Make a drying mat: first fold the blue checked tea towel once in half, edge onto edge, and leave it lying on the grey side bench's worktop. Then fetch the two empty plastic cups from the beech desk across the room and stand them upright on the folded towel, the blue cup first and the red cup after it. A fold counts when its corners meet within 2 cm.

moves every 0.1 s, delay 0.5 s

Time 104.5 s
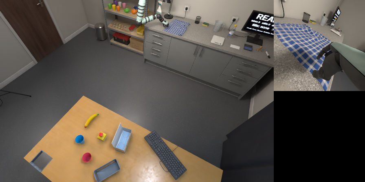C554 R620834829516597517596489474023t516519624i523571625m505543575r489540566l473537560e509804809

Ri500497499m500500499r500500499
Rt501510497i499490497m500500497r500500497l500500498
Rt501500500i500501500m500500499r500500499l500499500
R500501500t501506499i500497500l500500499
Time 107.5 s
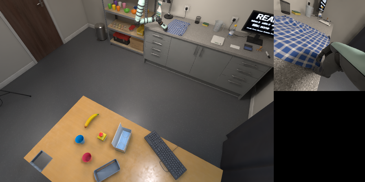C554 R619841815519596519588492453010t515528624i522563626m505543574r489540566l473538560e502803811

hold
R500502500500500501500t499502500
R501502500501500503500
R502501500501499504500t499499500i500503500
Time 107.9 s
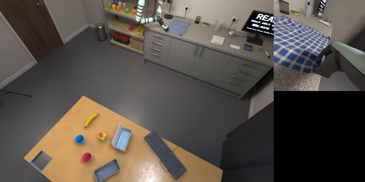C554 R621841813519596519588492453010t515528624i522563626m505543574r489540566l473538560e505803813

R502501499501498502500t499498500
R502501499500498501500
R502501499500498500500t500495499i500504500
R504501499500498500500t499496499i500502500
R503501499500498500500t500493499i500505500
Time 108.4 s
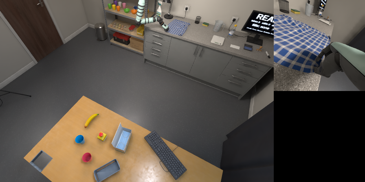C554 R622841813516597520588495453009t515529625i522564626m505543574r489540566l473538560e506804813

R504501500500498500500t499496500i500502500
R503501500500498500500t500493500i500505500
R503501500500497500500
R502501500500497500500t501492500i501506500
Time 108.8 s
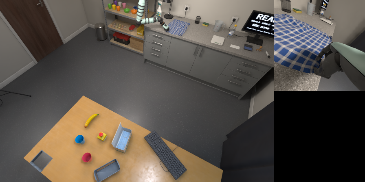C554 R623841813514597521590496456015t515526624i522567625m505543574r489540566l473538560e508804814

R502501500500497499500i500503500
R503501500t500492501i500505500
R503501500500498500500t500494501i500503500
R503502500500497500500t500491501i500505500
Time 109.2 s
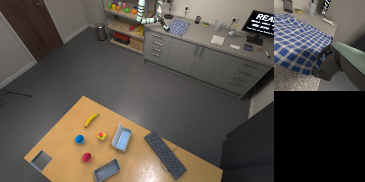C554 R624841813513597521591497459023t514520623i523572625m505543574r489540566l473538560e510804815

R502502500t500494500i500503500
R502501500499498500500t500492500i500505500
R502501500499498500500t500494500i500503500
R502501500500498499500t500492500i500505500
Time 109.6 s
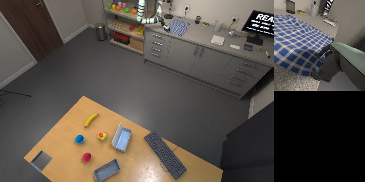C554 R625841813513597522593496463032t515513624i523577626m505543574r489540566l473538560e511805816

R502501500500498500500t500495500i500503500
R502501500500498500500t500492499i501505500
R503501500500498500500t499494499
R503501500500498500500t500493499i501506500
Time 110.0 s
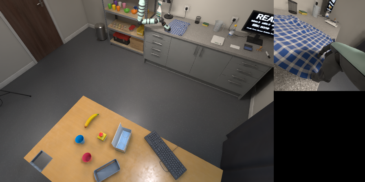C554 R627841812511597521594496466041t515507624i524582626m505543574r489540566l473538560e513805817

R503501500500498500500t499496500i500504500
R503501499500498500500t500494500i501505500
Rt499496500
R501500500
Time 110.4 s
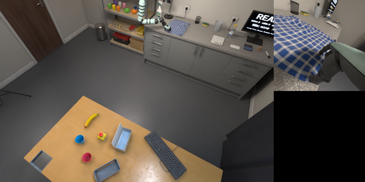C554 R628841812511597522595496469050t516501624i524587626m505543574r489540566l473538560e515805817

Rt499500500i500501500
Rt499502500
Rt500503501
R499496500t500504501
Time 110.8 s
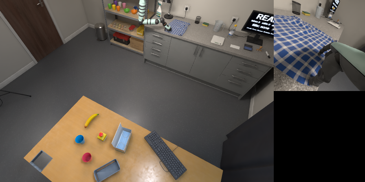C554 R629842812510597522596497472059t516494624i525593626m505543574r489540566l473538560e517805817

R499487500t500504501
R498482502499498499500t500503500
R496481505496493498500
R494486507493489498500
R494493508492487498500
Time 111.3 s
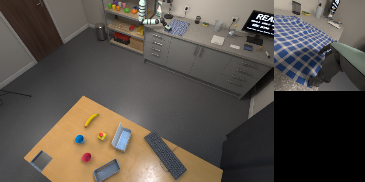C554 R629842812510597522596497472061t515493624i525595626m505543574r489540566l473538560e518805817

R495499509492486497500
R495501509492486497500
R495500509491486497500
R495500509491486497500
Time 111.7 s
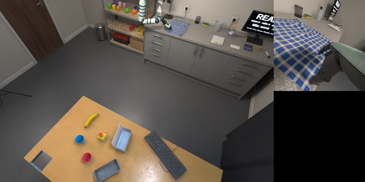C554 R628835813510597520597495476056t515498624i525595626m505543574r489540566l473538560e518805817

R494500509492485497500
R494500509492485496500
R495500509491486496500
R494501509491486497500
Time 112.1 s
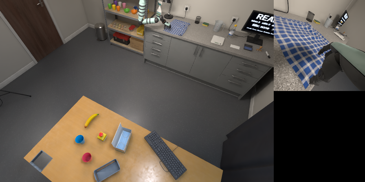C554 R626833817511599509599489498056t515498624i525595626m505543574r489540566l473538560e516805818

R495501508492486497500
R494500508492486497500
R494500509491486497500
R495500509491485497500
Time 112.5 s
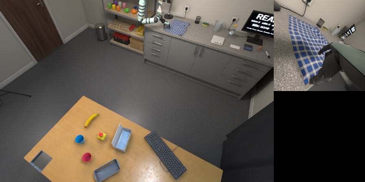C554 R624833820516599499596485522056t515498624i525595626m505543574r489540566l473538560e514805819

R494501509491485497500
R494501508491486497500
R494501508492486497500
R495500507492487497500
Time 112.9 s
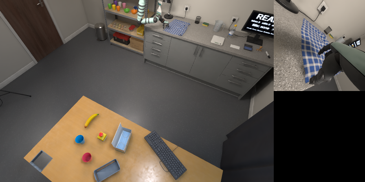C554 R621833823522597490588484544056t515498624i525595626m505543574r489540566l473538560e512805819

R495500506493489498500
R496501506495492499500
R499501503497495499500
hold
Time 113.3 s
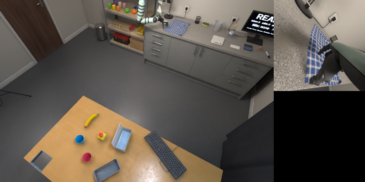C554 R619833827530593482576488564056t515498624i525595626m505543574r489540566l473538560e510804819

R499500500
hold
hold
R502503499500497500500
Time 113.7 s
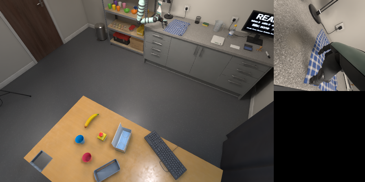C554 R617833829537590478563493577056t515498624i525595626m505543574r489540566l473538560e510804819

R503507499500494500500
R504511498500492501500
R503513498499492501500
R502514498499495500500
R500514500500498500500
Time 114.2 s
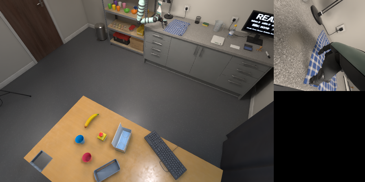C554 R617833830538590477562494578056t515498624i525595626m505543574r489540566l473538560e510804819

R499509500
R501502500
hold
hold
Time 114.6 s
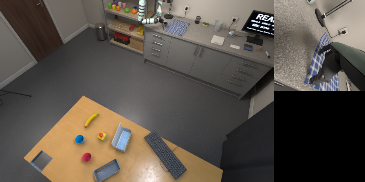C554 R618837829540590481553495585056t515498624i525595626m505543574r489540566l473538560e515805819

hold
R500501500
R500502500
R500503500
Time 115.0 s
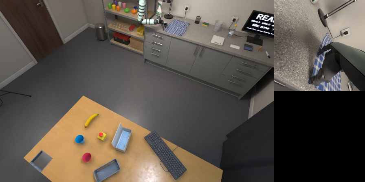C554 R618841829540590482551495586056t515498624i525595626m505543574r489540566l473538560e514805819

hold
hold
R500503499
R503503498500501500500
R506502496500502500500t501501501
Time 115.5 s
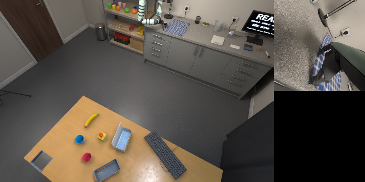C554 R618841829540590481552495585057t515497624i525595626m505543574r489540566l473538560e514805819

R508502495500503501500
R509502495500504501500t502502501
R509502496499504500500
R509502495499503500500
R508502495500503500500t501503501i500495501
R508502495500503500500t500507501i499490501m500500498r500500498l500500498
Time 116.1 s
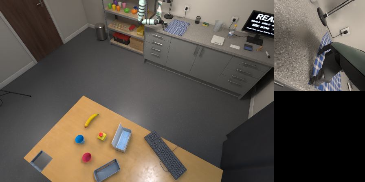C554 R620841829540590481553494585058t514497624i525596626m505543574r489540566l473538560e515805819

R504503498500502500500t500512501i499486501m500500497r500500497
Rt501514501i499485501m500500497r500500497l500500497
Rt501509500i499490500m500500497r500500497
Rt501502500i500495500m500500497r500500497l500500498
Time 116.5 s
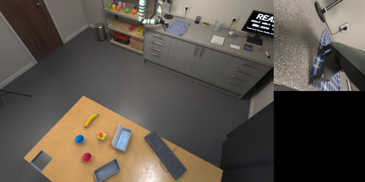C554 R623841827538590478557495582057t515497625i525596625m505543574r489540566l473538560e517805818

Rt501498499i500498499m500500497r500500497l500500498
Rm500500497r500500497l500500498
R499500500500500500500t501497499r500501499l500501498
R498497500t501499500i500497500m500501500l500501500
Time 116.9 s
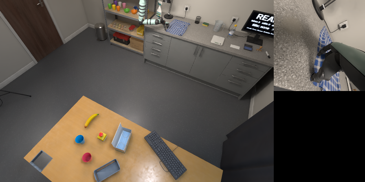C554 R626841826538590478560494580044t514507626i524588626m505543572r489540563l473538557e518805818

R497492500499500501500t501500500m500500502r500501502
R495484502m500500503r500500503l500500502
R493478504500500500500t500498500i500504500m500500506r500499506l500499505
R492478504t500495500i501507500
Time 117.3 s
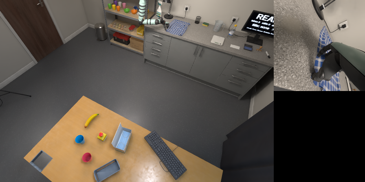C554 R626841826538590478560494580040t514509625i524586626m505543568r489540560l473538555e517805818

R494484503t500491500i501510500m500500504
R498492502t500492500i501508500
hold
hold
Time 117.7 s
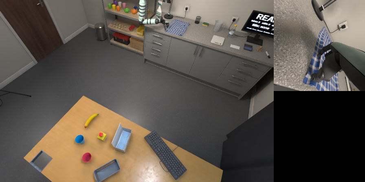C554 R624837826538590477560495580040t515508625i524583626m505544569r488541561l473539555e518806817

Rt500498500
R499501498501502500500t500502500i500497500
R499502497503503499500i499496500
R498502496504504499500i499496500
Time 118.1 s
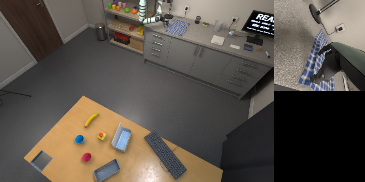C554 R622830828538590477560495580054t515500625i525593626m505544574r489540566l473538559e520806817

R499502496504504499500t500503500i499496500
R499503496503504499500t500506500i499496500
R499503496503505499500t500509500i500496500
R498503496504505499500t500509500i500496500
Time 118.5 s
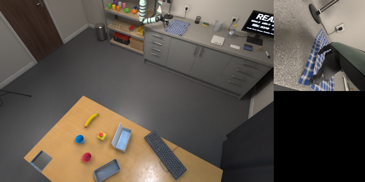C554 R622830827538590477561494579056t515497625i525594626m505544574r489540566l473538559e520806817

R498502496504504499500t500508500i500496500
R498502496503504499500t500507500i500495500
R498503496503504500500t500506500i499494500
R498503496504504500500t500506500
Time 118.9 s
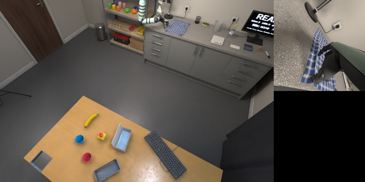C554 R621831826538591480565489575048t515502625i524588626m505544574r489540566l473538559e516805819

R500502495504504499500t500506500i500495500
R499503496503504499500t500502500i500495500
R498503496503505499500t500503500i499494500
R498502496504505499500t500504500i500495500
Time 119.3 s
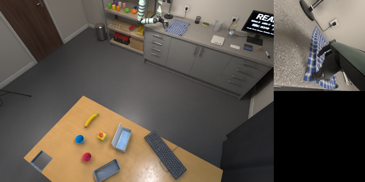C554 R621832824537591483570484569036t515513625i524583626m505544574r489540566l473538559e512805821

R499502496504504499500t500506500i500494500
R499503497503503499500t500506500i500494500
R499504498502503500500t500506500i500494500
R499507498501502500500t500503499i500498499
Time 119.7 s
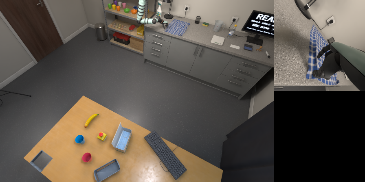C554 R620834822537592486574480564026t515519625i523576626m505544574r489540566l473538559e510804822

R501509498t500511497i499490497m500500498r500500499l500500499
R501510499t500501499i500498500m500500499r500500501l500500501
R501510499500501500500t501505499i500495499r500501500l500500499
Rt501513496i499488496m500500498r500500498l500500498
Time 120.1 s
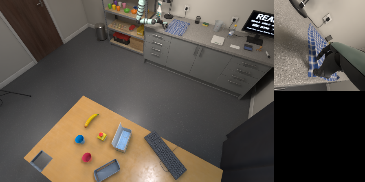C554 R620835821538592489578475558017t515524625i522569626m505544574r489540566l473538559e508803824

Rt502522493i498480492m500500497r500500497
R500500500t499493502i500506502m500500501r500499501l500500501
Rm500500503
hold
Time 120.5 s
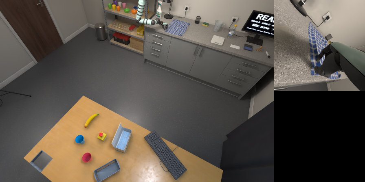C554 R620838820537592489579475556005t515533623i522561624m505544573r489540565l473538559e506803824

R500501500t500495501
R500502500
R500502501
hold
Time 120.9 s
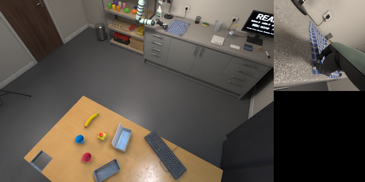C554 R620840820537592489579475556000t515541621i521553622m505544571r489540564l473538558e506803824

R500502500t501499500
hold
hold
hold
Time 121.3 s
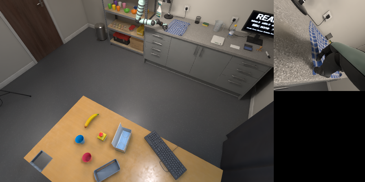C554 R620840820537592488579475555009t515530624i522563625m505544574r489540566l473538559e506803824

R501502500501501500500
R504502498503505502500
R505502497503509503500t502499501
R505502497503511503500
R503502497504511503500t501498501
R504502497504512502500
R504502497504512502500
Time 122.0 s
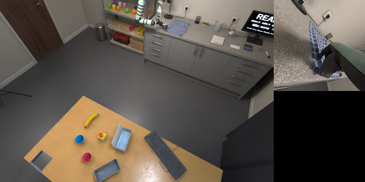C554 R620840820537592489580475555009t514529624i522563625m505544574r489540566l473538559e505803824

R503502497504512502500
R504502496504512502500
R503502496504512502500
R503502496504512501500t500498500
